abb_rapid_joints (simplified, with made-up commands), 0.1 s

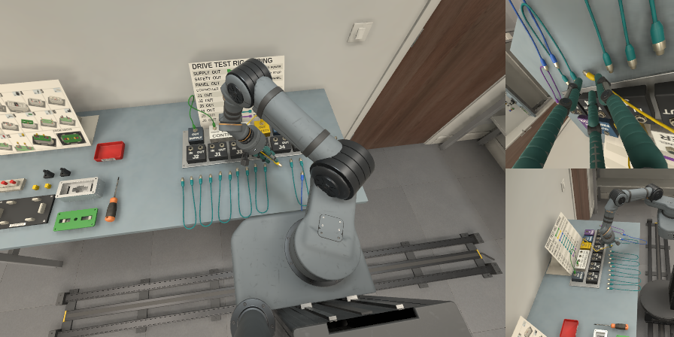R joints 24 -62 71 95 -48 50 45, 487 8 62, -4 -53 -85, -21 83 -51, 31. Torso joints 889. Base. Head -8 62. Camera 4 160 904, 46 -7 -88, -14 -99 0
MoveAbsJ [24.2,-62.1,70.7,95.0,-48.5,50.1,45.1], v10, fine, tool0;
g_MoveTo 30.8;
Set_torso [889.4];
Set_base [0.0,0.0,0.0];
Set_head [-8.1,62.0];

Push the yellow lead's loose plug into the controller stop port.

MoveAbsJ [24.2,-61.8,71.3,94.7,-48.6,50.1,45.0], v30, fine, tool0;
Set_head [-8.2,62.0];
